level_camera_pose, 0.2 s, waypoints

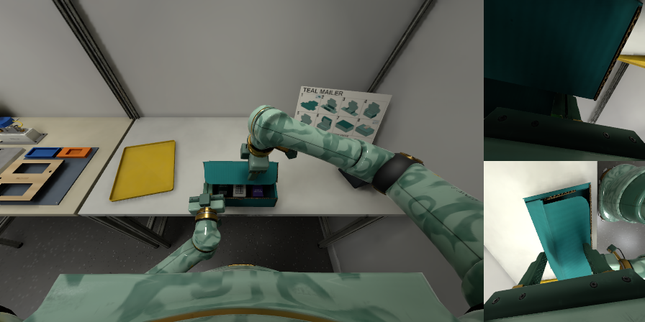R 29 439 317, -14 97 19, 3 19 -98, 70. L -120 520 315, -7 1 100, -100 5 -7, 2. Base. Head 0 52. Camera 1493, 0 79 61, 100 0 0
R507610329486597519503519402070 L470630329493501600400505493002 B500500500 E500500

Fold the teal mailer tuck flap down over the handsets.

R507613332486598517503517402070 L470630329492502600400504492000 E501500
